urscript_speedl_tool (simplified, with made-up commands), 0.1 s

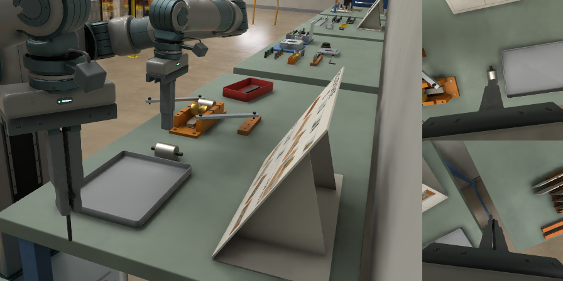R -177 312 495, 0 100 0, -83 0 -56, 4. L -88 375 968, -1 100 1, -36 0 -93, 0. Base. Camera 467, 2 39 92, 100 -5 0

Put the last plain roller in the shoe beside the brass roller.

right: speedl(in_tool([0.000, 0.000, 0.000, 0.00, 0.00, 0.00]), a=5)
right: rq_move(255)
left: speedl(in_tool([0.006, 0.009, 0.002, 0.02, -0.02, 0.00]), a=5)
left: rq_move(175)
set_base([0.000, 0.000, 0.00])
